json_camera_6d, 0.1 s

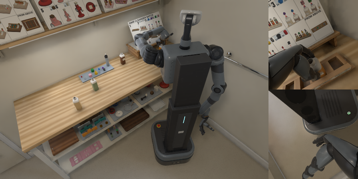R 711 409 1544, 50 84 -23, -48 49 73, 96, tips 17 -13 122, 29 106 123, 6 107 125, -18 107 121. L 300 -477 1759, 23 61 76, 56 55 -62, 46, tips 17 -13 124, 26 -76 125, 6 -76 124, -14 -43 56. Base. Camera 1896, -8 -71 -70
{"right": {"position": [0.711, 0.409, 1.544], "rotation": [-0.724, 0.251, -0.643, -0.480, 0.487, 0.730], "gripper": 0.096, "thumb": [0.017, -0.013, 0.122], "index": [0.029, 0.106, 0.123], "middle": [0.006, 0.107, 0.125], "ring": [-0.018, 0.107, 0.121]}, "left": {"position": [0.300, -0.477, 1.759], "rotation": [0.796, -0.566, 0.213, 0.559, 0.554, -0.616], "gripper": 0.046, "thumb": [0.017, -0.013, 0.124], "index": [0.026, -0.076, 0.125], "middle": [0.006, -0.076, 0.124], "ring": [-0.014, -0.043, 0.056]}, "base": [0.000, 0.000, 0.000]}

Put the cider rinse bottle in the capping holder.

{"right": {"position": [0.711, 0.409, 1.544], "rotation": [-0.724, 0.251, -0.643, -0.479, 0.487, 0.730], "gripper": 0.096, "thumb": [0.017, -0.013, 0.122], "index": [0.029, 0.106, 0.124], "middle": [0.006, 0.107, 0.125], "ring": [-0.018, 0.107, 0.121]}, "left": {"position": [0.296, -0.497, 1.737], "rotation": [0.796, -0.567, 0.213, 0.560, 0.555, -0.616], "gripper": 0.064, "thumb": [0.017, -0.005, 0.124], "index": [0.027, -0.087, 0.125], "middle": [0.006, -0.087, 0.125], "ring": [-0.014, -0.042, 0.062]}, "base": [0.000, 0.000, 0.000]}
